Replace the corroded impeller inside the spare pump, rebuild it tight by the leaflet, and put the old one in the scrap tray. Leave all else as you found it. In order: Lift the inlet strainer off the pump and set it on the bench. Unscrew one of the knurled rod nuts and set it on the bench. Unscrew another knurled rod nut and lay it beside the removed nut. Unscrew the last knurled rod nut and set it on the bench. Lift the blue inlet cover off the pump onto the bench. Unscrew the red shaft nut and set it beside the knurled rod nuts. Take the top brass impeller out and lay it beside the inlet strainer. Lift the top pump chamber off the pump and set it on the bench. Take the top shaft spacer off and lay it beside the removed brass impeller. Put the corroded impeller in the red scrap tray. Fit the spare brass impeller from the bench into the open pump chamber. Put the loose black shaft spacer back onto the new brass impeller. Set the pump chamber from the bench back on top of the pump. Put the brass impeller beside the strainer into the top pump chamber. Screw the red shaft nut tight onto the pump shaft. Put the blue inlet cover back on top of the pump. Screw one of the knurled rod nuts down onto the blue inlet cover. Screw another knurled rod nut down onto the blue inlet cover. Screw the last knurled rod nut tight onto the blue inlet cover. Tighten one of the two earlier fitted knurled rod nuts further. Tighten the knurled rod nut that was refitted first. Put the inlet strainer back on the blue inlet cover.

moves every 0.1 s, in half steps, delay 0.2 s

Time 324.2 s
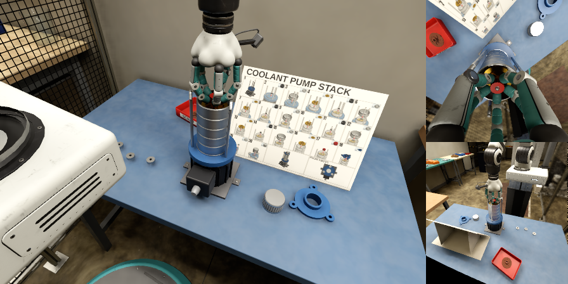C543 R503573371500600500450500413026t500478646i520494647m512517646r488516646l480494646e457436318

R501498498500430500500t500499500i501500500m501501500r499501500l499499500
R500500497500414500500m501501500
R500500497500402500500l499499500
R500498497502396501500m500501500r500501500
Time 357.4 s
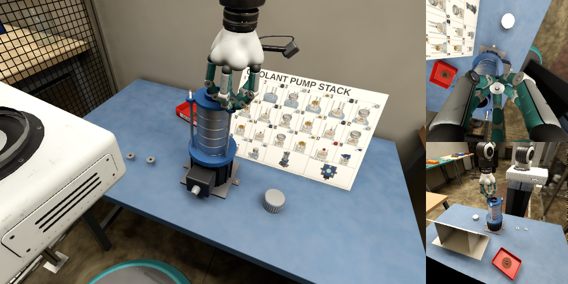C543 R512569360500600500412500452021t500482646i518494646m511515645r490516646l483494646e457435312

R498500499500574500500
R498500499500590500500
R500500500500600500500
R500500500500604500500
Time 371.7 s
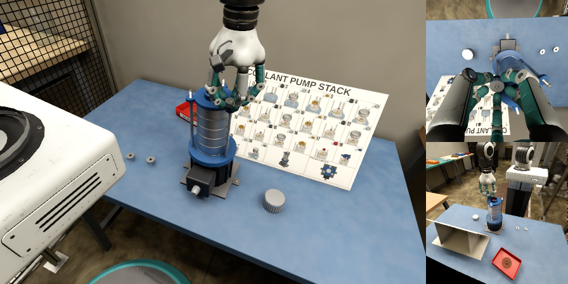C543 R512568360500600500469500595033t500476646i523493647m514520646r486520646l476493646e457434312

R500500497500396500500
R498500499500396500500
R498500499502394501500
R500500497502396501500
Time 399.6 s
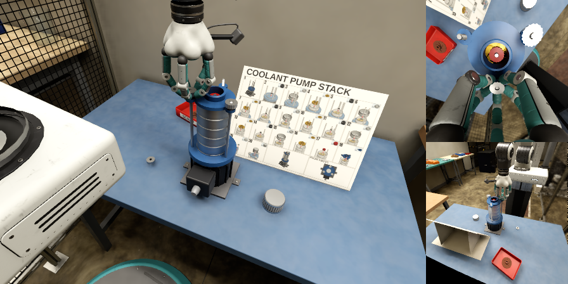C543 R489569369500600500427500432021t500481646i518494646m511515646r489515646l482494646e448433311

R501500498500552500500
R501500498500574500500
R501500498500590500500
R501500498500600500500
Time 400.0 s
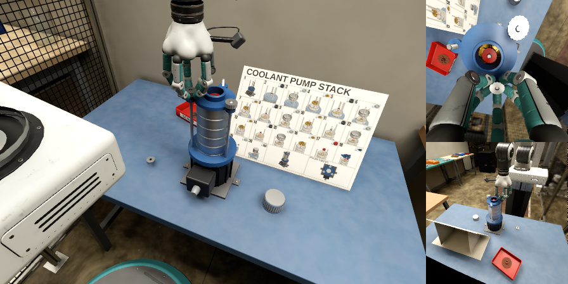C543 R489569369500600500410500456021t500481646i518494646m511515646r489515646l482495646e448433311

R501500498500606500500
R501500498500606500500
R500500497500606500500m489487491r511486491l515505491
R500500497500606500500
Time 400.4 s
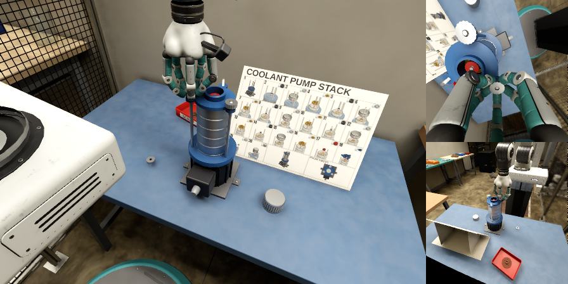C543 R489569369500600500404500530021t500481646i518494646m511515646r489515646l482495646e448433311

R501500498500606500500
R501500498500606500500
R500500497500606500500
R500500497500606500500
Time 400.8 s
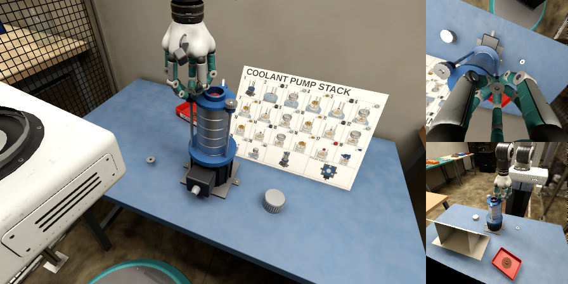C543 R489569369500600500446500584021t500481646i518494646m511516646r490515646l482494646e448433311

R501500498500606500500
R501500498502606501500
R500500497502604501500
R498500499500604500500
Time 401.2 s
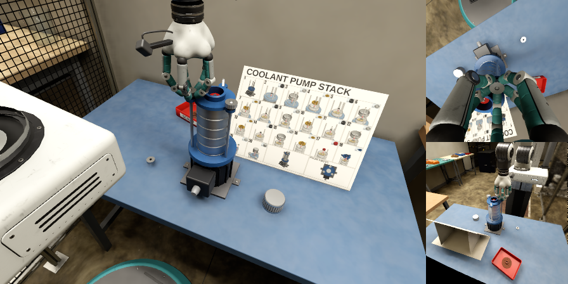C543 R489569369500600500532500595021t500481646i518494646m511515646r489515646l482494646e448433311

R500500500500606500500
R501500498500606500500
R501500498500606500500
R500500500500606500500
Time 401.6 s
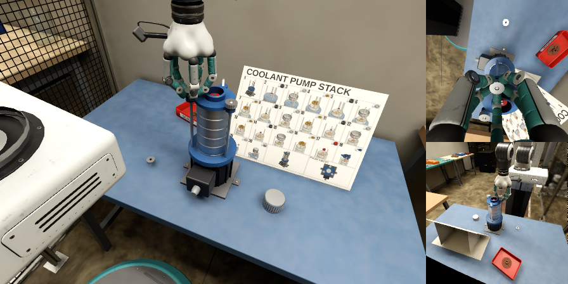C543 R489569369500600500585500553021t500481646i518494646m511516646r489515646l482494646e448433311

R500500500500606500500
R501500498500606500500
R501500498500606500500
R500500500500606500500
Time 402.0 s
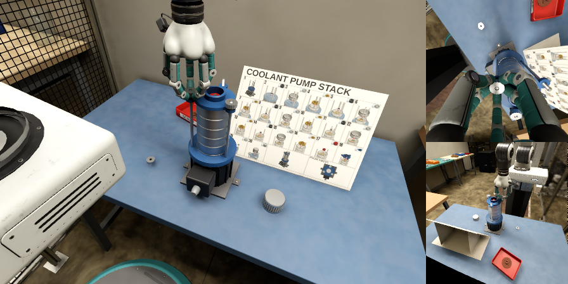C543 R489569369500600500594500467021t500481646i518494646m511516646r489515646l482494646e448433312

R501500498501606498500
R501500498501606498500
R500500500500604500500
R501500498502598501500
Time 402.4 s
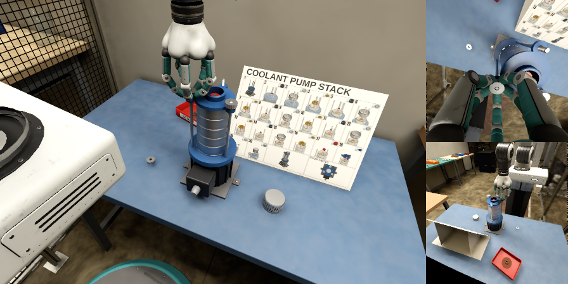C543 R489569369500600500542500409021t500481646i518494646m511516646r489515646l482494646e448433312

R501500498500588500500t500510495i486503493m492488493r509488492l513505493
R501500498500566500500t500504498i494501497m496495497r504495497l506502497
R501500498500544500500t500499500i501500500m500501500r500500501l500499500
R501500498500524500500r499500500l499500500
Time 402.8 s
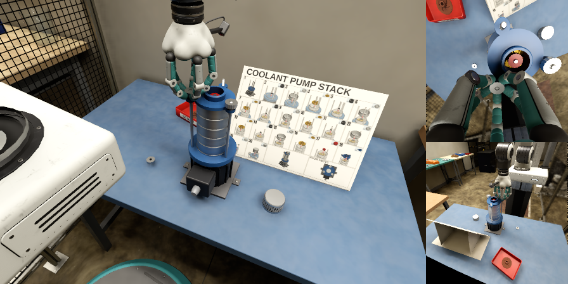C543 R489569369500600500475500403022t500481646i518494646m511516646r489515647l482495646e448433312

Rt500499500m500501500r500500499
R500500497500502500500i501500500r500500499l500500499
Rt500498500i502499500m501501500r499501500l498499500
Rt500497500i503499500m501502500r498502500
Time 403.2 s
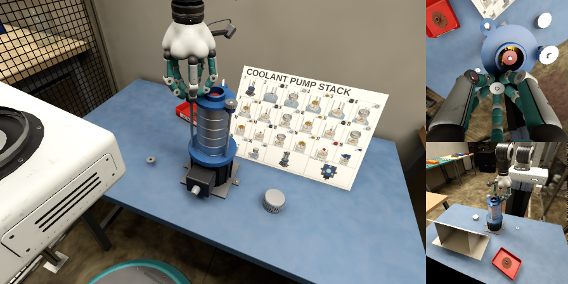C543 R489569369500600500460500408026t500479646i520494646m512518646r488517647l480494646e449433312

R501500498500498500500m501502500l498499500
R501496498500488500500i501500500r498502500
R500494497500474500500
R500494497500452500500m501500500
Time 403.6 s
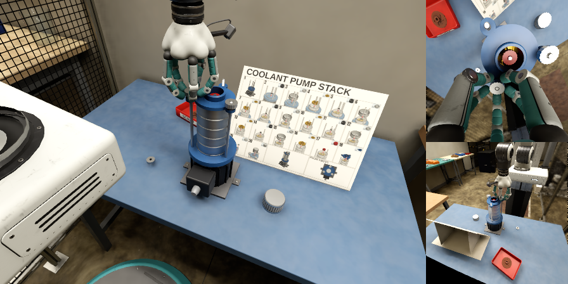C543 R489569369500600500461500408030t500477646i522494646m513519646r487519647l478493646e449433312

R500496497500430500500i501499501
R500496497502414501500m501500500l499499501
R500496497502402501500t500499500
R501498498500396500500
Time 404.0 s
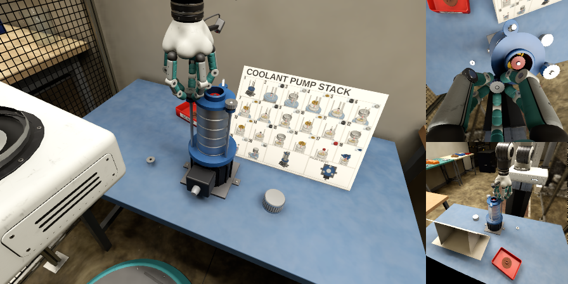C543 R489568369500600500494500400032t500476646i522493646m514519647r486520647l478493646e448433311

R501498498501394498500
R500498497500394500500
R501498496500394500500
R501498498502394501500
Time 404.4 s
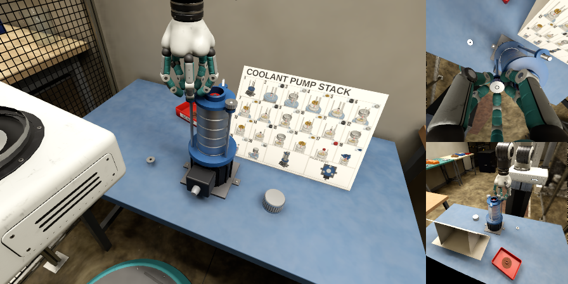C543 R489568369500600500572500430033t500475646i523493647m514519647r486520647l477492647e448433311

R501498498502396501500
R501498498500396500500
R500500497500394500500
R500500497500394500500
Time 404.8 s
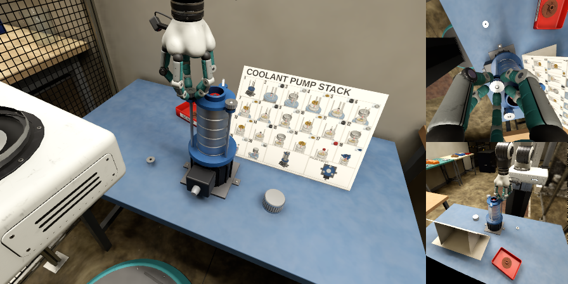C543 R489568369500600500600500502033t500475646i523493647m514519647r486520647l477492647e448432311

R500498497500394500500
R501498498500394500500
R501498498500394500500
R500500497500394500500
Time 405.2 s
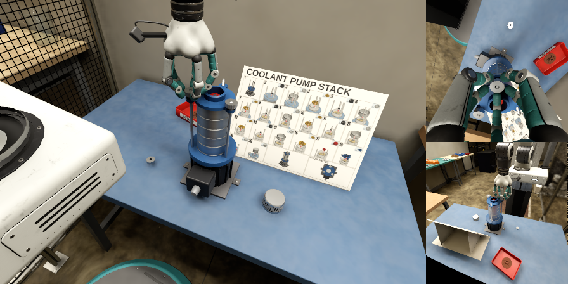C543 R489568369500600500568500573033t500475646i523493647m514519647r486520647l477492647e448432311

R500500497500394500500
R500498497500396500500
R501498498500396500500
R501498498500394500500
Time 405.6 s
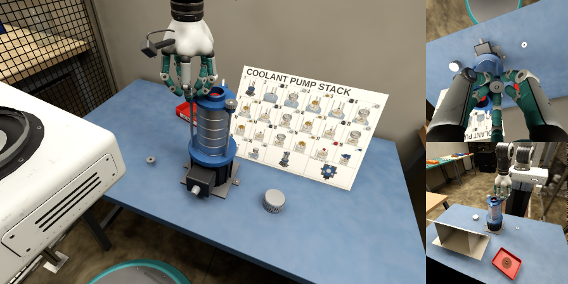C543 R489568369500600500495500600033t500475646i523493647m514519647r486520647l477492647e448433311

R500500497500394500500
R500500497502394501500
R500498497502394501500
R501498498500394500500
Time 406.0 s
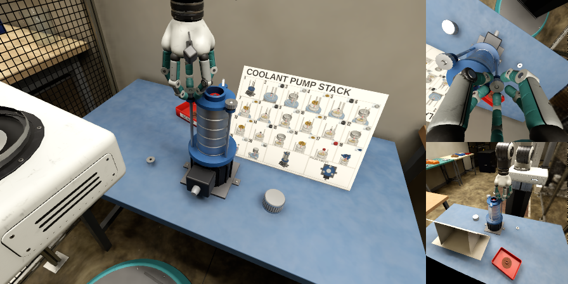C543 R489568369500600500425500567033t500475646i523493647m514519647r486520647l477492647e448433311

R501500498501394498500
R500502497501396498500
R501500496500402500500
R500500497500410500500
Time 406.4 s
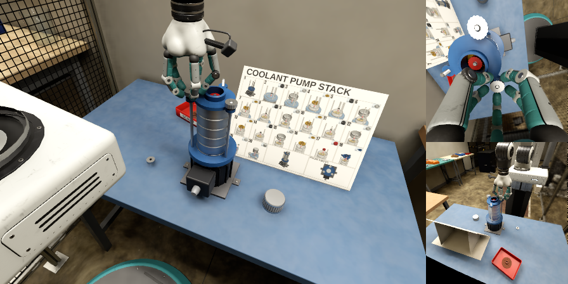C543 R489568369500600500400500493033t500475646i523493647m514519647r486520647l477492647e448433311

R501502498500428500500
R501504498500450500500r501499500l501501500
R501502498500474500500t500503500i496501500m498497500r503496500l504502500
R500500497500496500500t500504500i495502500m497496500r503495500l505502500
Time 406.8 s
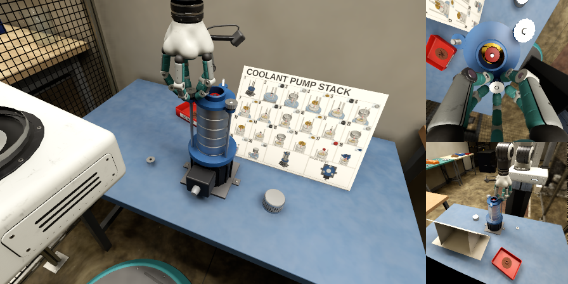C543 R489569369500600500422500438033t500475646i523493647m514520647r486520647l477492647e448433311

R500500497502512501500t500504500i495502500m497496500r504495500l506502500
R500500497502524501500t500504501i495502500m497496500r504495500l506502500
R500500497500544500500t500504500i499500499m500499499r501499499l501500499
R500500497500566500500t500503499i494502497m497496498r503494497l506501497
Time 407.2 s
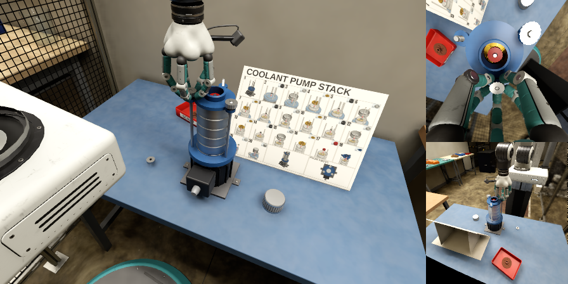C543 R489569369499600500422500437025t500479646i520494647m512516647r489516648l481494648e448433311

R500500497500586500500t500507495i487505492m492490493r507488492l513503492
R500500497500598500500t500512493i481507489m488485490r511483489l519505489
R501498498500602500500t500512493m488486490r511483489l520506489
R501498498500604500500r511484489l519506489
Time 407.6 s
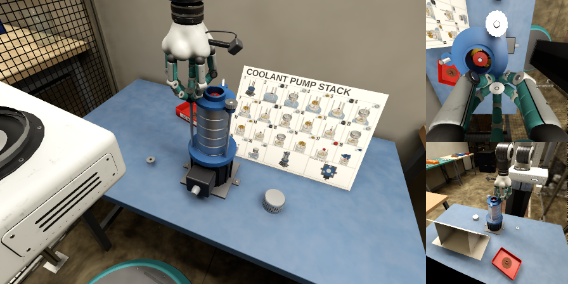C543 R489569369500600500401500485022t500480646i518494647m511515646r489515647l482494647e448433311

R500498497500606500500
R500498497500606500500m489486490
R500498497499606502500
R500498497499606502500
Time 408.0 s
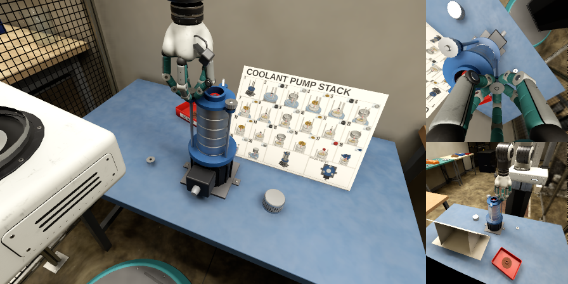C543 R489569369500600500420500560021t500481646i518494646m511515646r490515647l482495647e448433311

R500498497500604500500
R500498497500604500500
R500498497500606500500
R500498497500606500500
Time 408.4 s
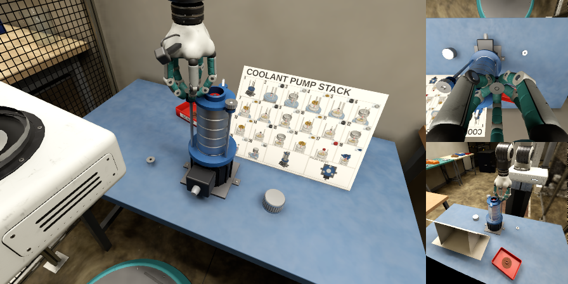C543 R489569369500600500486500599021t500481646i518494646m511515646r490515647l482495647e448433312

R500498497500604500500
R500498497500606500500
R500498497500606500500
R500498497502604501500
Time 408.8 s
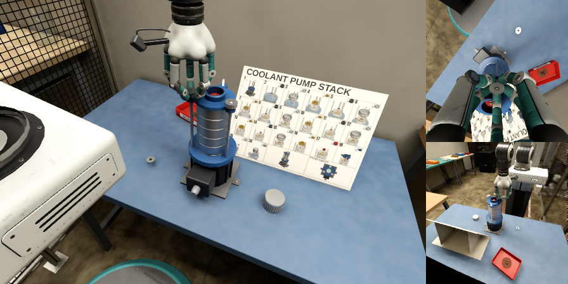C543 R489569369500600500552500585021t500481646i518494646m511515646r490515647l482495647e449433312

R500498497502604501500
R498498499500606500500
R498498499500606500500
R498498499500606500500i483507490m489487490l519504489
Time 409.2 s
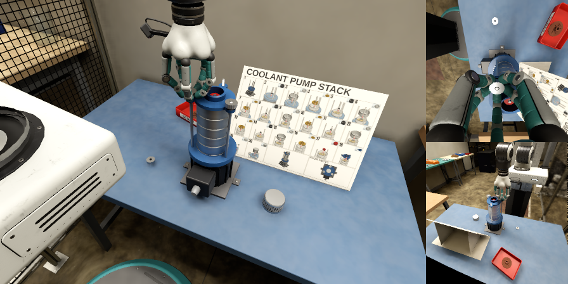C543 R489569369500600500599500513021t500481646i518494646m511515646r490515647l482495647e449433312

R498498499500606500500
R498498499500604500500
R498498499500604500500
R500498497500606500500
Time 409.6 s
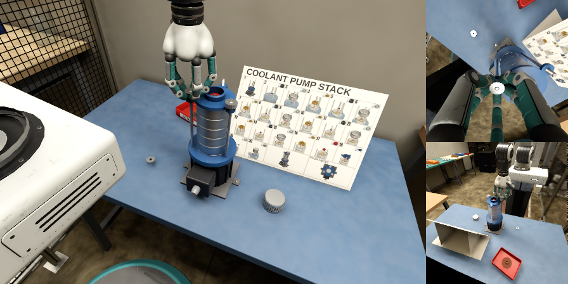C543 R489569369500600500584500446021t500481646i518494646m511515646r490515647l483494647e449433312

R501498498501606498500
R500498500501600498500
R500498500500592500500
R501498498500576500500t500507497i490504495m494492496r506491495l511503495
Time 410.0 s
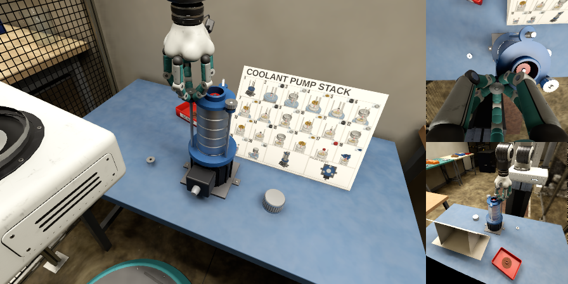C543 R489570369500600500512500401021t500481646i518494646m511515646r489514647l483494647e449433312

R501498498500554500500t500501500i499501500m499499500r501499500l501500500
R501498498500532500500t500499500i501500500m500501500r499500500l499500500
R501498498500514500500m500500499r500500499
Rt500499499i501500499m500500499r500500499l500499499
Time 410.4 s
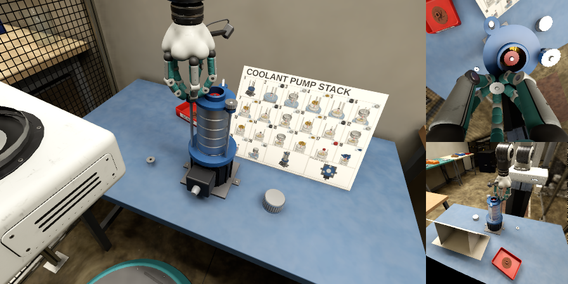C543 R489569369500600500463500407023t500480647i519494647m512516647r489516648l482494647e449433312

Rm500501499r499500499l500499499
Rt500497499i503499499m501502499r498502499l497498499
Rt500497500m502503500
R500498497502492501500t500499500i502499500m501502500l498499500
R500494497502480501500
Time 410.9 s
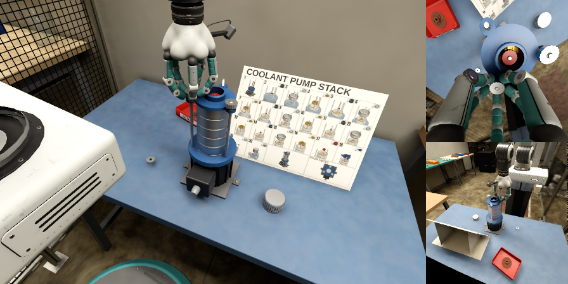C543 R489569369500600500460500408027t500478646i521493646m512517646r488517647l480493646e449433312

R500492497500460500500i501499501
R501494498501436498500l499500500
R501496498501416498500t500499500m501500500r499501500
R500498497500404500500t500499501i501500500
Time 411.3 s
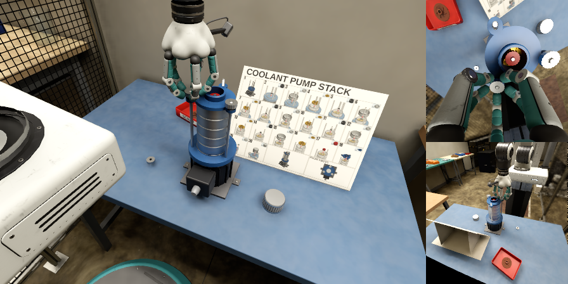C543 R489569369500600500475500403030t500477646i522493646m513519646r487518646l478492646e448433311

R500498497500398500500
R501498498500394500500
R501496498500394500500t500499500
R500496497500394500500
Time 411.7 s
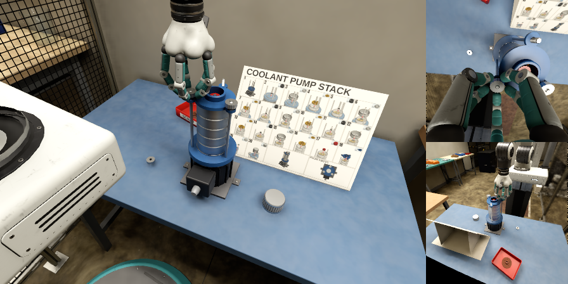C543 R489568369500600500543500410032t500476646i523492646m514519646r486519646l477492646e448433311

R500498497500394500500
R500500497500396500500
R501500498500396500500
R501498498500394500500
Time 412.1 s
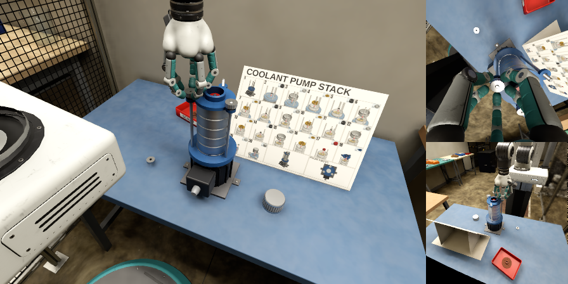C543 R489568369500600500591500458032t500475646i523492646m514519646r486519646l477492646e448432311

R501498498500394500500
R500498497500394500500
R500498497500394500500
R500498497500394500500
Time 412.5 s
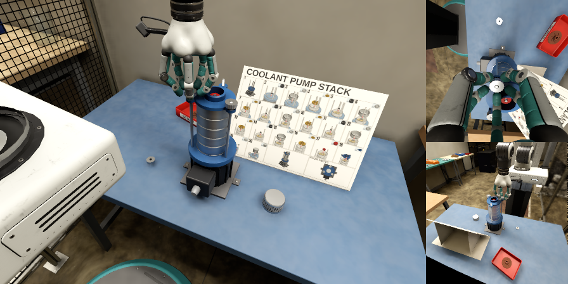C543 R489568369500600500593500536032t500475646i523492646m514519646r486519646l477492646e448432311

R503500497500396500500
R503500497500396500500
R501498498500394500500
R498498499500394500500
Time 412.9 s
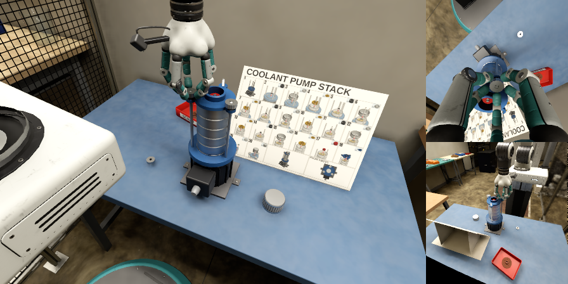C543 R489568369500600500531500595032t500475646i523492646m514519646r486519646l477492646e448432310

R500498497500394500500
R500500497500394500500
R500500497500394500500
R500500497500394500500
